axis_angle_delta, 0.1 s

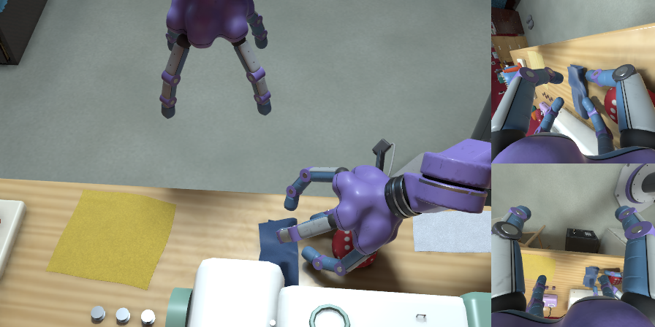R 709 -204 934, 0 0 -100, -19 98 0, 195, tips 0 -110 179, 109 0 179, 0 109 179, -109 0 179. L 731 66 814, 48 -53 -70, -86 -11 -51, 68, tips 0 46 178, 39 0 176, 0 -41 176, -41 0 177. Camera 1055 424 1639, -32 -50 -80, -82 57 -3

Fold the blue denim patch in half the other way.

right position: 0.0 0.0 0.0
left position: 1.8 -0.7 2.0; rotation: 0.42 0.85 0.32 9.5; gripper: 7.8; thumb: 0.0 0.3 0.1; index: 1.0 0.0 0.2; middle: 0.0 -0.8 0.2; ring: -0.7 0.0 0.2
